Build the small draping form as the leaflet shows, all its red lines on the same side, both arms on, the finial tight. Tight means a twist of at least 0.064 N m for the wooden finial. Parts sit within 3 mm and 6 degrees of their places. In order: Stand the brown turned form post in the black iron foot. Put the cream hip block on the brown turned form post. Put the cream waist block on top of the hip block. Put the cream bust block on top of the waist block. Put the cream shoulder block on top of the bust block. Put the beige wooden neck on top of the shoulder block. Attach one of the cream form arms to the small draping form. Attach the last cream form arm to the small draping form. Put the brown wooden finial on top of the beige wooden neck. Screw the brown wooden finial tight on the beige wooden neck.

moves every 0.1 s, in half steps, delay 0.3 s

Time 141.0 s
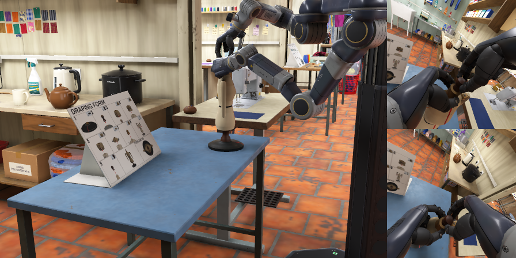C514 R534535689499600500431500573022t514528624i523566625m506564624r490542556l478541551e599491733 L533547688522542588597499476027t515475624i524435625m507433625r490457556l478458551e596567589

R504500499499406498500t501496500i500504500m500505500r500499502l500499501
R502500499500402500500t501496500i500503500m500505501r500500504l501497503
R501498497500402500500i500502500r500499503l500498505
R501498497500402500500r500499506l500499503
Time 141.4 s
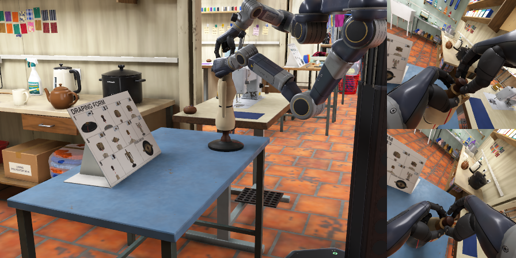C514 R534536689501600500408501539030t514524624i523570625m506568624r490542556l478541551e613502736 L534547688522542588597499476027t515476624i524435625m507433625r490457556l478458551e597567589

R502500499500402500500m500501500l500500502
R502500499500400500500r500500504l501500502e471540495
R501498497500398500500r500500502e453524497
R501498497498398501500r500500502l500500502e435512494
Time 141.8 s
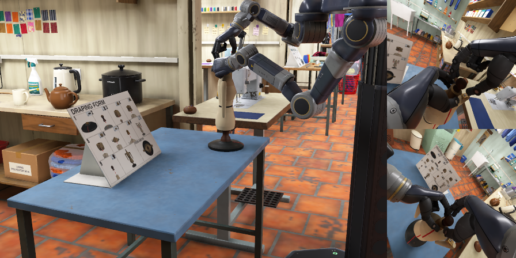C514 R534536689501600501406501467036t515521624i523572625m506572625r490540562l478539555e617517736 L534547688522542588597500476027t515476624i524435625m507433625r490457556l478458551e597567589

R501498497501398502500l500500502e425502491
R503500497501398502500e420486489
R503500497500398500500l500500502e427448491
R504498499500400500500t500505500i500495500m500495500e438410491
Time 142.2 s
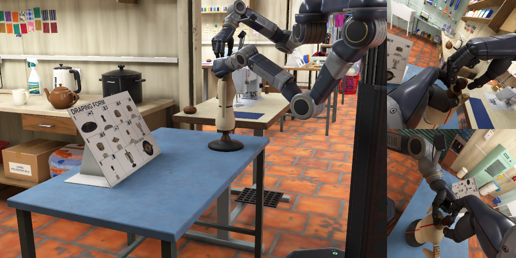C514 R534536689500600500454500411037t515521624i523572625m506573625r490540566l479539558e604520734 L534547688522542588597500476027t515476624i524435625m507433625r490457556l478458551e596567589

R502496499503406501500e442402484
R501498497501426502500i500495500m500495500e451424481
R501498497500462500500t500504500i500495500m500495500e475460487
Rt500504500i500498500m500495500
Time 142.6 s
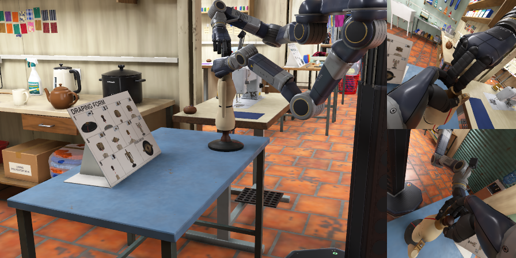C514 R534536689500600500528500404032t515523624i523570625m506570625r490540566l478539560e591504732 L534547688522542588597500476027t515476624i524435625m507433625r490457556l478458551e596568589

Rt500504500i500501500m500497500
R502500499500500500500t500502499i500498499m500499499
Rt500506498i500494498m500497498r500500498l501500498
Rt500507498i499493499m500495498r500500497
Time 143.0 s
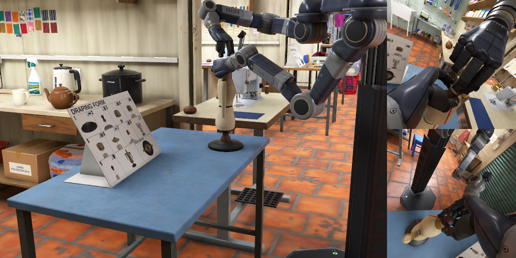C514 R534535689500600500552500414024t515527624i524567626m507565626r490540566l478539560e588499730 L534547688522542588597500476027t515476624i524435625m507433625r490457556l478458551e596567589

Rl501501497
R504498499501502502500t501508498i499495499r500500497l501500497
R504498499501528502500r500500497l501500497
R504498499500564500500l500500498e555500519
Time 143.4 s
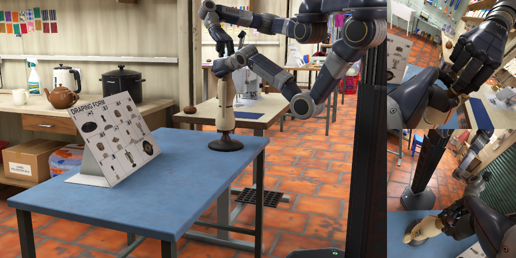C514 R534536689500600500552500414022t515528624i524565625m507565625r490540564l479539558e587499730 L534547688522542588597499476027t515476624i524435625m507433625r490457556l478458551e596567589

R504498499500588500500t501509498i499495499r500500497l500500498e580496524
R504498499500596500500t501510497i499494498m499495498l500500498e594494521
R504498499501600502500t501511497r500501497l500501498e600488515
R503498497499602503500l500501498e599478507
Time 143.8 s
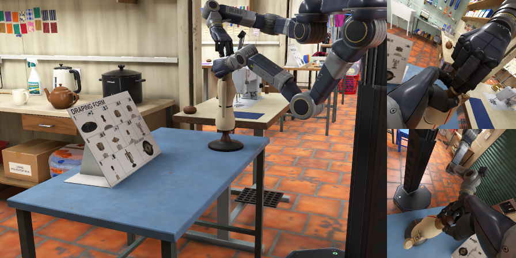C514 R534536689500600501523501403022t515528624i524565625m507565625r490540561l479539555e598499734 L534547688522542588597499476027t515476624i524435625m507433625r490457556l478458551e596567589

R501498497498600501500r500501498e592462497
R501498497498598501500m500495498r500501498l500501499e577464491
R503498497501592502500e554488492
R501498497501588502500e534498495
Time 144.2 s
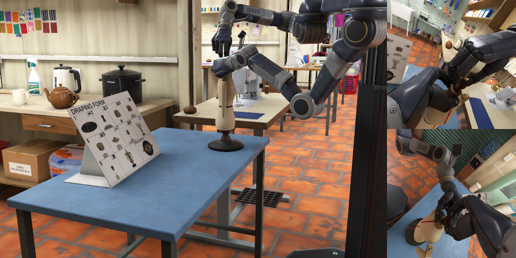C514 R534536689500600501450501413022t515528624i524565625m506564625r490541558l479540552e619493735 L534547688522542588597499476027t515476624i524435625m507433625r490457556l478458551e596567589

R501498497498586501500r499502499l500501499e514496497
R501498497498584501500e490502501
R501498497500584500500e463512508
R501498497500590500500e431520508
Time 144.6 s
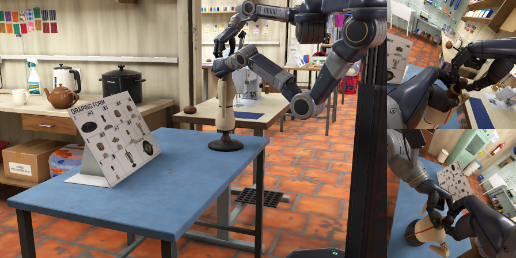C514 R534536689501600501406501465022t515528624i524565625m506564625r490542556l478541551e627490734 L534547688522542588597500476027t515476624i524435625m507433625r490457556l478458551e596567589

R500498500501594502500e408502502
R500498500503594501500e392492494
R501498497502588499500t501509498i499495499m500496499e387492485
R501500497501560497500t501504500i500498500m500499500e419500485
